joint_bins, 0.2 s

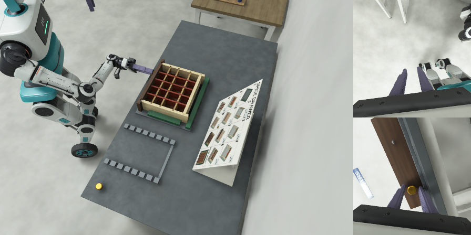R joints 48 11 -83 78 -39 -97 40, 633 -148 51, 87 -50 0, 25 43 -87, 45. L joints -39 110 61 125 115 -97 47, 331 301 196, 0 0 -100, -9 -100 0, 34. Torso joints 354. Base. Camera 624 -1028 1021, 9 50 -86, 99 -17 0

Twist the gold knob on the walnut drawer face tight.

133 129 121 129 136 125 85 90 128 128 128 128 128 128 128 68 128 128 128 128
